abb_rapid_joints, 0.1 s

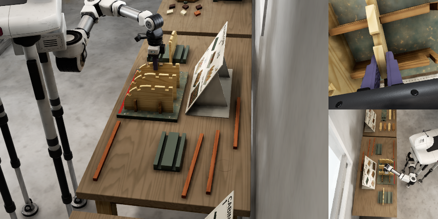R joints -73 105 80 125 71 90 -33, 617 50 126, 0 0 -100, 34 94 0, 12. Torso joints 580. Base. Camera 371 -1663 1125, 13 80 -58, 98 -18 -3
MoveAbsJ [-72.5,105.5,79.9,124.7,71.5,89.5,-33.4], vmax, fine, tool0;
g_MoveTo 11.8;
Set_torso [580.4];
Set_base [0.0,0.0,0.0];

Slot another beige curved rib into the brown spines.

MoveAbsJ [-72.4,105.3,80.3,124.6,71.9,89.3,-33.3], vmax, fine, tool0;
g_MoveTo 29.8;
